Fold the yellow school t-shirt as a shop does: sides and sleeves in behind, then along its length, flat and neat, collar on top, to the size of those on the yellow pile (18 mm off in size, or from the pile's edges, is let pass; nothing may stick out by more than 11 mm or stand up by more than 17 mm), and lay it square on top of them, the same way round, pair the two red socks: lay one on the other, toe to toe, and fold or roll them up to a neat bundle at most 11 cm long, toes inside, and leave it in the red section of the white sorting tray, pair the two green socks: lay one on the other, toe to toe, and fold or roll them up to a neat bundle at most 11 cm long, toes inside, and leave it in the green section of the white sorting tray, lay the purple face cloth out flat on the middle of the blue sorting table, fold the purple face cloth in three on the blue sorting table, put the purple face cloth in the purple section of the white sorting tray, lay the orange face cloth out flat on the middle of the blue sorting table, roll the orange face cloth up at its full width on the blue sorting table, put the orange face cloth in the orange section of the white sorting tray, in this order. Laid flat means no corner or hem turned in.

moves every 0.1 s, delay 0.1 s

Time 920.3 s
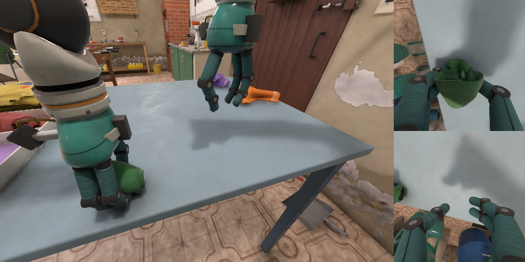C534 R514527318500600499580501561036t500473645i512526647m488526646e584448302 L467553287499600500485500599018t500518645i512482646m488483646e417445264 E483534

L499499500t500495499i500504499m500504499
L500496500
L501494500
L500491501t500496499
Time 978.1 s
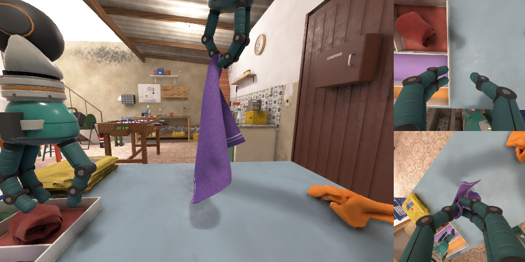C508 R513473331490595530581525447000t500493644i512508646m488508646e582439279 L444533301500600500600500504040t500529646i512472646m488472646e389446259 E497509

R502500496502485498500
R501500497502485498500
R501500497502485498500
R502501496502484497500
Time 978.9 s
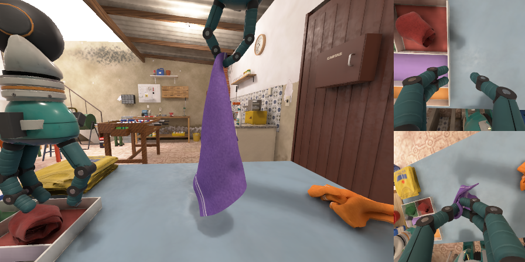C508 R514473328483594529597521487000t500493644i512508646m488508646e587442278 L444533301500600500600500504040t500529646i512472646m488472646e389446259 E497509

R501500497503485499500
R501500497503484500500
R501500497504484500500
R501500497504485500500
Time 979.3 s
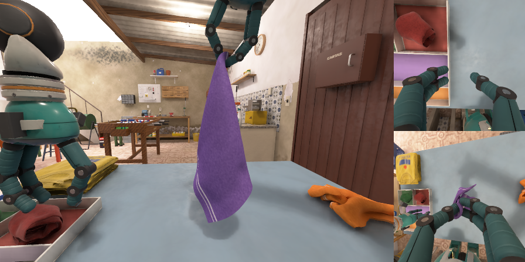C508 R514473326477593529597520514000t500493644i512508645m488508646e591444278 L444533301500600500600500504040t500529646i512472646m488472646e389446259 E497509

R501501497504485500500
R501501497504485500500e509503497
R501501496504485500500e510503496
R502501496503485500500
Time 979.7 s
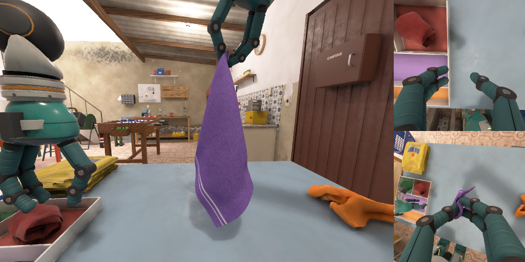C508 R515473325471591529592518536000t500493644i512508645m488508646e595446276 L444533301500600500600500504040t500529646i512472646m488472646e389446259 E497509

R502501497503484500500i500495498
R502501498504484501500
R501500498504485501500
R502500498504485500500
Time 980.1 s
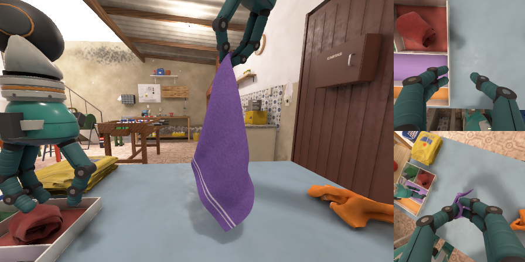C508 R515474323464589526581516557000t500493644i512508645m488508645e598449276 L444533301500600500600500504040t500529646i512472646m488472646e389446259 E497509

R501500498504485500500
R501501498504485501500
R501500498504485502500
R502500499504485502500
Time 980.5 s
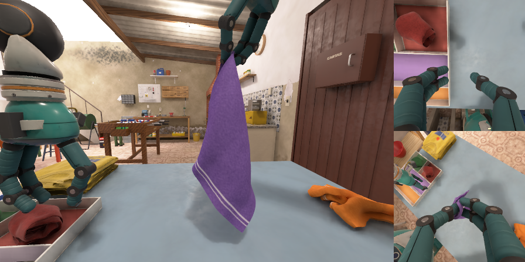C508 R516474322457587523565513575000t500493644i512508645m488508645e601452275 L444533301500600500600500504040t500529646i512472646m488472646e389446259 E497509

R501500499505485503500
R501500498505485503500
R501500498504485502500
R501501499504485502500
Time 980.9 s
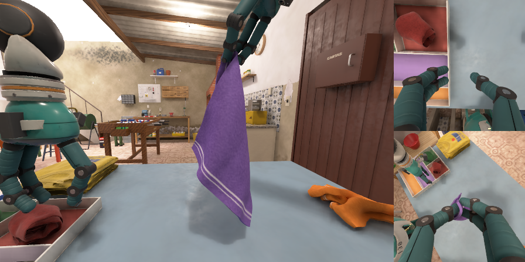C508 R516474322449584518547509588000t500493644i512508645m488507645e603456275 L444533301500600500600500504040t500529646i512472646m488472646e389446259 E497509

R501501499504485503500
R502501499504486503500
R502500499505486502500
R502500499504487502500
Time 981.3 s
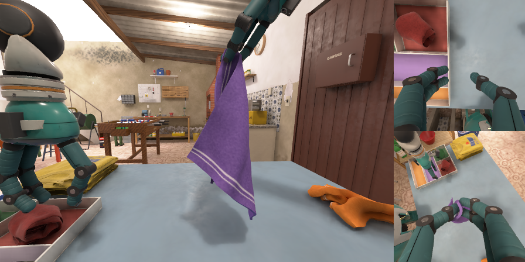C508 R516474321443581512526504596000t500493644i512508645m488507645e604459275 L444533301500600500600500504040t500529646i512472646m488472646e389446259 E497509

R501500499503489502500
R501500500503492501500
R500500499502494501500
R500500499501496501500
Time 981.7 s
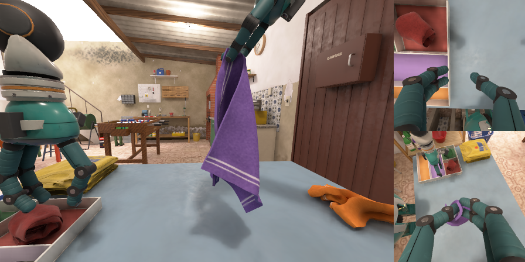C508 R517474321440580508513500599000t500493644i512508645m488507645e604461275 L444533301500600500600500504040t500529646i512472646m488472646e389446259 E497509

hold
hold
hold
hold
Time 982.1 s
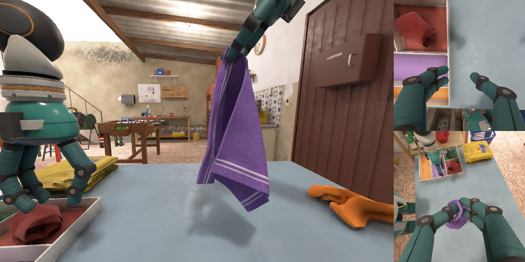C508 R517474320439579507512500599000t500493644i512508645m488507645e604462275 L444533301500600500600500504040t500529646i512472646m488472646e389446259 E497509

hold
hold
hold
hold
